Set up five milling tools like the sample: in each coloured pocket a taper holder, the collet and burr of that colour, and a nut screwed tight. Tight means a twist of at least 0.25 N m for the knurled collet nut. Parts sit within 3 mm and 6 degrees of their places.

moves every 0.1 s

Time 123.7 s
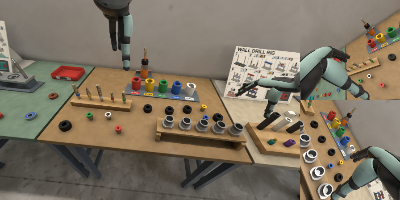C544 R587562315500600500466500594081t513490603i518589604m503590605e636546239 L487530313500600500534500406081t513510603i518411604m503410605e430492252 E480531

R499498499 L499499498
R499499499 L499499499
L499499499
Re501496499 Le500498501
Re501493498 Le500495501
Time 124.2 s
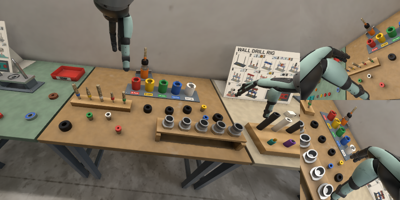C544 R587563316500600500466500594081t513490603i518589604m503590605e636546239 L487530313500600500534500406081t513510603i518411604m503410605e430492252 E480531

Re502491498 Le500494501
Re502490498 Le500494502
Re502488498 L499500499e500493502
R499500499e502487497 Le500492501
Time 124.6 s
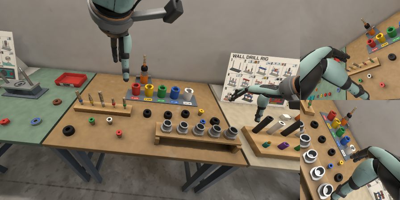C542 R585570320500600500466500594081t513490603i518589604m503590605e635549242 L485537317500600500534500406081t513510603i518411604m503410605e429496256 E480531

Re502486497 Le501491501
Re502485497 Le501490501
Re502484497 Le501489501
Re502483498 Le501490502
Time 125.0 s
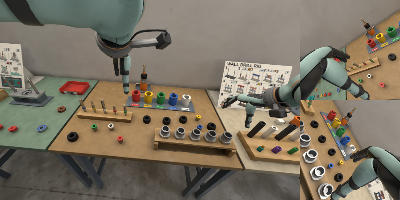C540 R583580324500600500466500594081t513490603i518589604m503590605e634551245 L484547322500600500534500406081t513510603i518411604m503410605e427500260 E480531

Re502482498 L499500499e501490502
Re502482499 Le501489502
Re502481499 Le502489501
Re502482499 Le502490501
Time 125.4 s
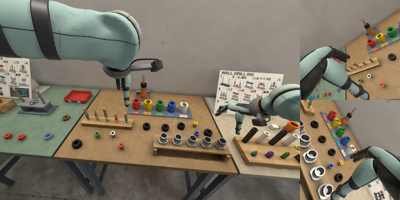C538 R581590330500600500466500594081t513490603i518589604m503590605e633554249 L482558327500600500534500406081t513510603i518411604m503410605e426505266 E480531

Re501484499 L499499498e501491502
Re501482500 Le502490502
Re501481500 Le502490502
R500498498e501481501 Le502490502
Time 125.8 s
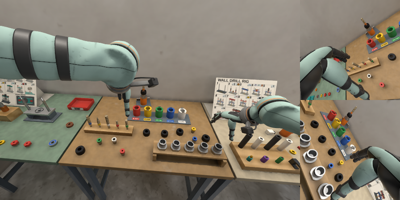C536 R580600334500600500466500594081t513490603i518589604m503590605e632556254 L480567331500600500534500406081t513510603i518411604m503410605e424511270 E480531

Re501480501 Le502489502
Re501479502 Le503489502
Re500479503 L499498499e503490502
R499497499e500482503 L499498499e502491502
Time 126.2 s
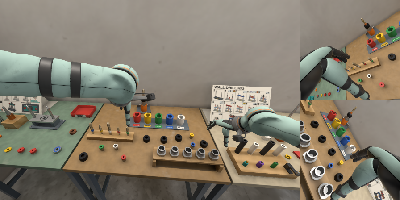C534 R578611338500600500466500594081t513490603i518589604m503590605e631557259 L478578335500600500534500406081t513510603i518411604m503410605e424516275 E480531

Re500485503 Le502493502
Re500487502 Le502494502
Re500491502 L499498498e501495502
Le501495501
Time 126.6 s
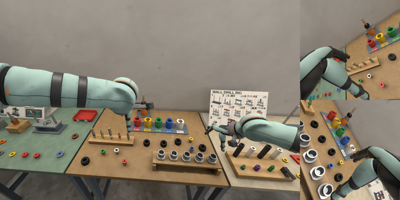C533 R577618341500600500466500594081t513490603i518589604m503590605e630559262 L478585337500600500534500406081t513510603i518411604m503410605e424520278 E480531

hold
R499497498e500497500 Le501499501
Re500497500
hold
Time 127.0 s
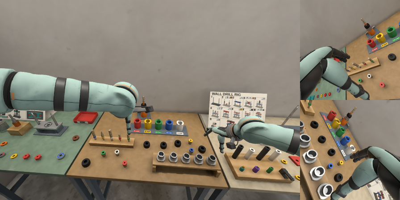C533 R577620341500600500466500594081t513490603i518589604m503590605e630559263 L477587338500600500534500406081t513510603i518411604m503410605e423522278 E480531

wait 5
Li501500500m501500500
Li502500500
Lm502500500
hold
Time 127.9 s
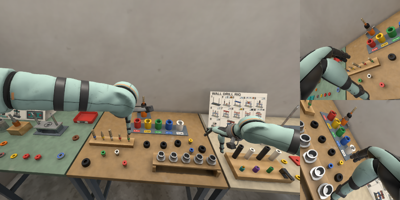C533 R577620341500600500466500594081t513490603i518589604m503590605e630559263 L477587338500600500534500406081t513510603i520411604m505411605e423522278 E480531

hold
hold
hold
hold
hold
Ri501500500m501500500
Ri502500500
Rm502500500
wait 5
R498499499
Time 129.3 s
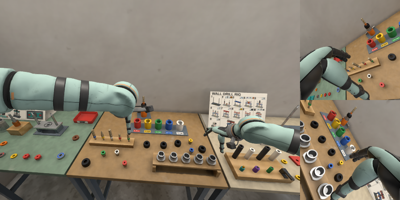C533 R577620341500600500466500594081t513490603i520589604m505590605e630559263 L477587338500600500534500406081t513510603i520411604m506411605e423521278 E480531

R495501501500498500500e500504505
R490503503500496501500e497511507
R484505505500494502500e496516511
R478507507499492502500e494519517
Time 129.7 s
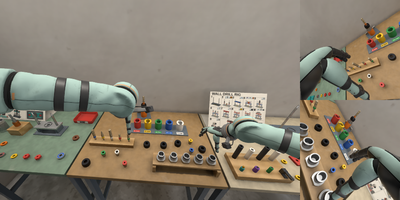C533 R573622343498600499461500592081t513490603i520589604m505590605e629564266 L477587338500600500534500406081t513510603i520411604m506411605e423522279 E480531

R471507509499490502500e492519522
R465508510500488502500
R461504510501486502500
R459502508501485501500e485513530
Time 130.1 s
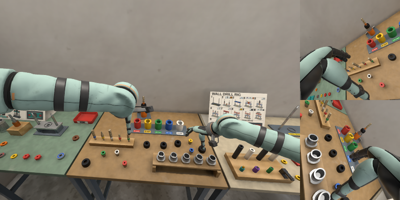C533 R556626348497600498442500582081t513490603i520589604m506590605e624572277 L477587338500600500534500406081t513510603i520411604m506411605e423522278 E480531

R459500507501485500500e483508532
R462498506501485499500e483505530
R469497504502487498500e484503525
R476496502502490499500e487501519
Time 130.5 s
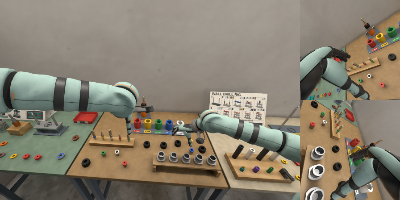C533 R541626351500600499427500568081t513490603i520589604m506590605e617575290 L478587338500600500534500406081t513510603i520411604m506411605e424522278 E480531

R484496501501493499500e492500512
Re496500506
R497498499
hold
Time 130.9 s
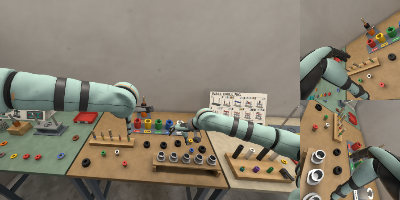C533 R538626351500600500424501565081t513490603i520589604m506590605e615574294 L478587338500600500534500406081t513510603i520411604m506411605e424521278 E480531

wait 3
R500498498
R499497497
hold
R499497498
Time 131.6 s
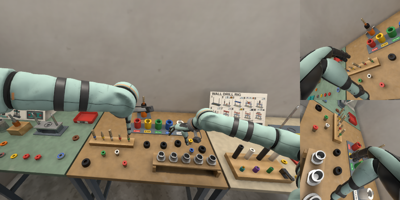C533 R538625351500600500424500565081t513490603i520589604m506590605e615574294 L478587338500600500534500406081t513510603i520411604m506411605e424521278 E480531

hold
hold
Rt500501500i500496501m500498500 L494501496500501500500t500499500i500504501m500502500
Rt500507501i500490501m500493500 L487504493500502500500t500493501i500510501m500507500
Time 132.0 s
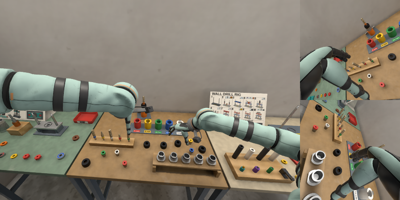C533 R538625351500600500424500565081t513490603i520588605m505589605e615574294 L477588337500600500534500406081t513510603i520412605m506411605e422522278 E480531

Rt500512501i500486501m500488500 L476508488500504500500t500488501i500514501m500512500
Rt500515501i500488500m500488500 L465513483500506500500t500485501i500512500m500512500
Rt500513500i500490500m500488500 L457517480500507500500t500487500i500510500m500512500
Rt500505500i500496500m500495500 L453519478500508500500t500495500i500504500m500505500
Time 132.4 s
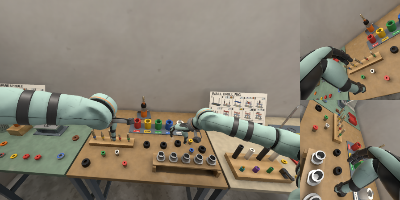C533 R538625351500600500424500565060t513503605i520574605m505577605e615574294 L465592332500600500527500404060t513497605i520426605m505423605e407525272 E480531

Rt500504500i500497500m500495500 L452519477500508500500t500496500i500503500m500505500
Rt500504500m500499500 L453520477500508500500t500496500m500501500
Rt500513499i500495499m500495499 L453520477499508500500t500487499i500505499m500505499
Rt500501500i500499500m500499500 L452520477499508500500t500498500i500501500m500502500
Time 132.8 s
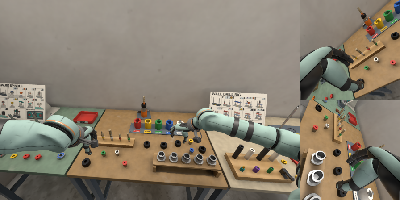C533 R538625351500600500424500565047t513511604i520569605m505572605e615574294 L442603321500600500513500401047t513489604i520431605m505429605e387533258 E480531

Rm500498500 L452520478500508500500t500502500
L452520478500508500500e472512456
L452520477499508500500e477507455
L453520477500509500500e482506456
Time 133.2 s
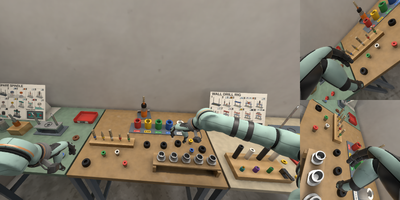C533 R538625351500600500424500565048t513509605i520569605m505570605e616574294 L421613312500600500500500400048t513490604i520431605m505430605e374539238 E480531

L453520478500509500500
L453519478500508500500
L457517479500507500500
L463515482500506500500
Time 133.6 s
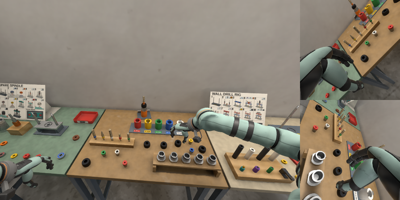C533 R538625351500600500424500565048t513509605i520569605m505570605e616574294 L401621302501600500487500401048t513491604i520431605m505430605e370540222 E480531

L474510488500505500500
L485506493
L493502496500501501500
hold
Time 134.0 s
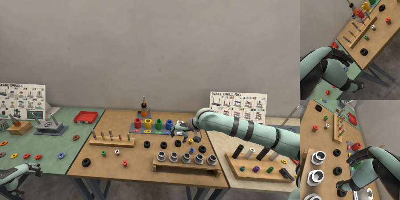C533 R538625351500600500424500565048t513509605i520569605m505570605e616574294 L392625299501600501483501402048t513491604i520431605m505430605e369540218 E480531

hold
hold
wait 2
R501499499 L501498499
L501497498
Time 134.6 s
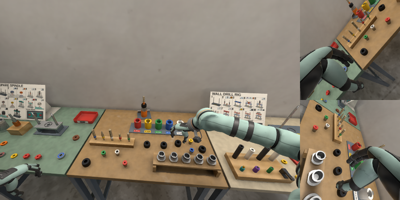C533 R538625351500600500424500565048t513509605i520569605m505570605e616574294 L392625298500600500482501402048t513491604i520431605m505430605e369540218 E480531

hold
hold
L501499499
hold
Le499505499
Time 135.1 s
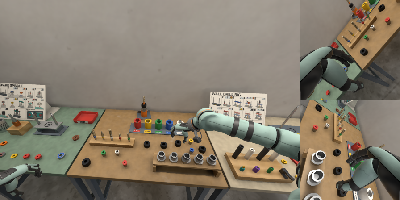C533 R538625351500600500424500565048t513509605i520569605m505570605e616574294 L393625298500600501483501402048t513491604i520431605m505430605e369540218 E480531

Le497514493
Le497518492
Le497519491
Le497519490
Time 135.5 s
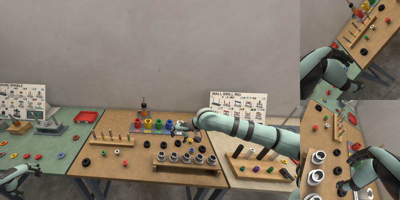C533 R538625351500600500424500565048t513509605i520569605m505570605e616574294 L393625298500600500482500402048t513491604i520431605m505430605e368546214 E480531

L500499499500500500500e497520492
Re500500500 Le498521493
Le500522493
Le500526492
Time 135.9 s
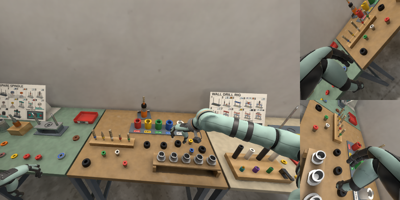C533 R538626351500600500424500565048t513509605i520569605m505570605e616574294 L393625298500600500482500402048t513491604i520431605m505430605e367556210 E480531

Le501526493
Le502528493
L501498500e503530493
Le505535493
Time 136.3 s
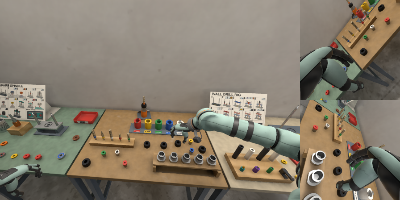C533 R538625351500600500424500565048t513509605i520569605m505570605e616574294 L393625298500600500482500402048t513491604i520431605m505430605e368568206 E480531

L500499499e505527496
L500498499500500500500
hold
hold
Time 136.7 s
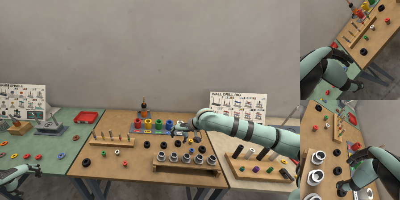C533 R538625351500600500424500565048t513509605i520569605m505570605e616574294 L393625298500600500482500402048t513491604i520431605m505430605e369575205 E480531

hold
B502500498
B509497490
B521493476
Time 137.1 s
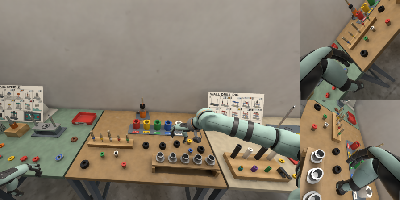C533 R538625352500600500424500565048t513509605i520569605m505570605e615574297 L393625300500600501482501402048t513491604i520431605m505430605e369575205 E480531

R501501504 B534489461
B544486449
B551483441
B555481436
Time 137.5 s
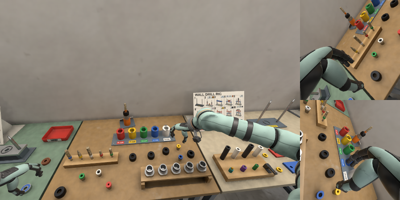C533 R539625352500600500424501565048t513509605i520569605m505570605e615574294 L393625299501600500482500402048t513491604i520431605m505430605e371575199 E480531

B556480435
B553481438
B547484445
B538487456
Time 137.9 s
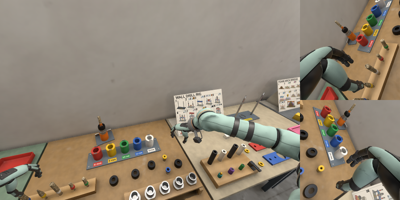C533 R539626350500600499424501565048t513509605i520569605m505570605e615574291 L393625297500600499482499402048t513491604i520431605m505430605e370574198 E480531

B527491469
B515496484
R500496494501500500500
R499496494 L498498494
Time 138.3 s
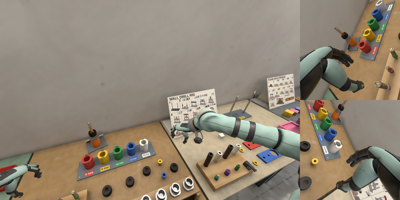C533 R539626350500600500424500565048t513509605i520569605m505570605e616573291 L393625297500600499482499402048t513491604i520431605m505430605e369574202 E480531

hold
hold
hold
hold
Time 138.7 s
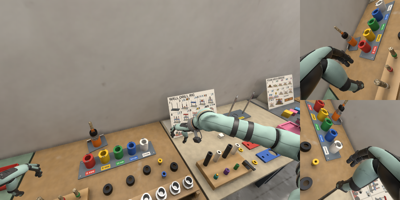C533 R539626352500600500424500565048t513509605i520569605m505570605e616574294 L392625299500600500482500402048t513491604i520431605m505430605e369574205 E480531

hold
hold
hold
hold
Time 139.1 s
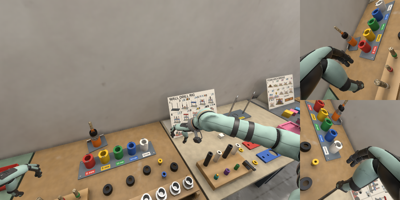C533 R539625351500600500424500565048t513509605i520569605m505570605e616574294 L393625298500600500482500402048t513491604i520431605m505430605e369574205 E480531

E508510
E528535
E552565
E567585
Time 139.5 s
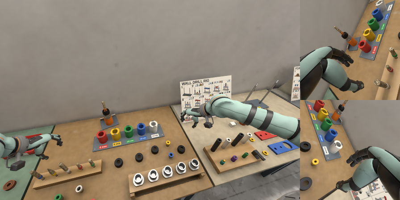C543 R556621346500600500433500575048t513509605i520569605m505570605e624570279 L404621314500600500469500405048t513491604i520431605m505430605e367570225 E488541

E566584
E548561
hold
hold
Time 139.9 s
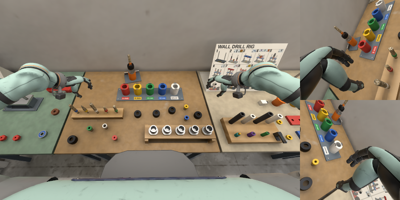C558 R578616336500600500450500586048t513509605i520569605m505570605e632564256 L423615335500600500451500413048t513491604i520431605m505430605e370565255 E500556

hold
hold
hold
hold
R499498493500498500500 L506499497
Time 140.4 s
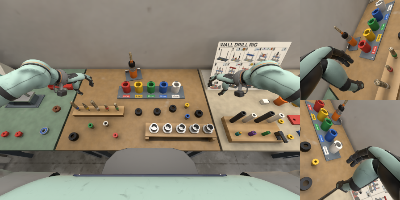C558 R579616335500600500450500586048t513509605i520569605m505570605e632564256 L424615335500600500450500413048t513491604i520431605m505430605e370565256 E500556

R498499485500496500500 L515499494
R497503472500493500500 L528498490
R495508460500490500500 L540498486
R494518451500487500500 L549498482
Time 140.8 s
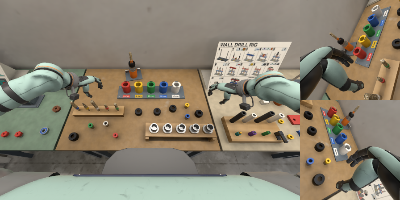C558 R577619322500600500439500580048t513509605i520569605m505570605e635560248 L438615331500600500450500413048t513491604i520431605m505430605e372568259 E500556

R492528445500486500500 L555498480
R493533448500487501500 L558498481
R494534455499488501500 L558499481
R495526469499491500500 L557499481e536529532
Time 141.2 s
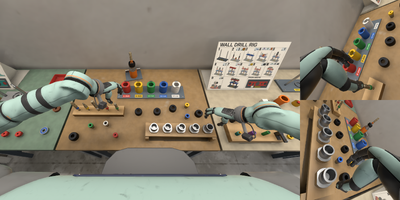C558 R575632303500600501427499568048t513509605i520569605m505570605e636558238 L461615324500600500450500413048t513491604i520431605m505430605e382580272 E500556

R497515481499495500500 L557498481e542528532
R498506490 L557498480
R499500497500499500500 L557498480
L556498480
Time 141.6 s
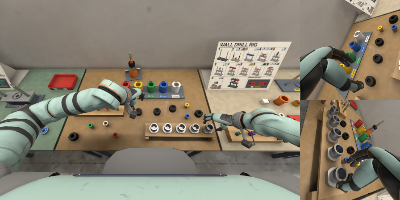C558 R574636298500600500423500564048t513509605i520569605m505570605e636560235 L489615315500600500450500413048t513491604i520431605m505430605e403590286 E500556

L556499479
L556501479
L556506480
L556517480
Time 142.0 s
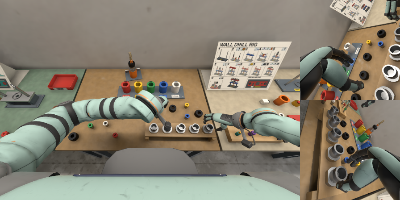C558 R574636298500600500423500564048t513509605i520569605m505570605e635560235 L515618306500600500450500413048t513491604i520431605m505430605e429596293 E500556

L555527480
L550534482
L542536484
L529527489
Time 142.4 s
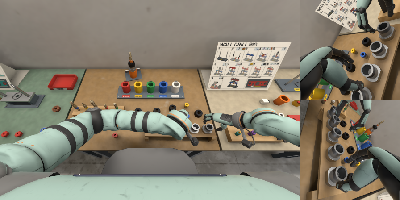C558 R573636298500600500423500564048t513509605i520569605m505570605e635560235 L536633299499600500450499413048t513491604i520431605m505430605e450601289 E500556

L517516493e515500497
R498498499 L507508497
hold
hold
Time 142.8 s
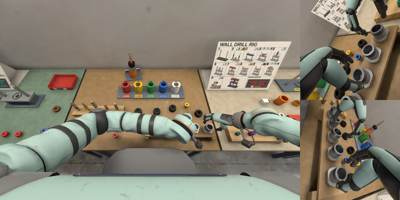C558 R573636298500600500423500564048t513509605i520569605m505570605e635560235 L540636298500600500450500413048t513491604i520431605m505430605e454601288 E500556

L498499499
hold
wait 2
L498499500
hold
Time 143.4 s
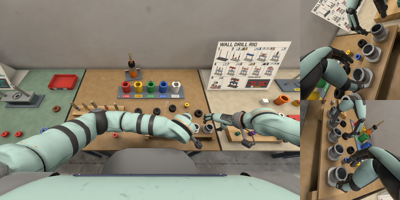C558 R573636298500600500423500564048t513509605i520569605m505570605e635560235 L539636298500600500450500413048t513491604i520431605m505430605e453601288 E500556

hold
hold
R499509499 L498508499
R498518499t500502500i500498500m500498500 L498517499t500498500i500502500m500502500
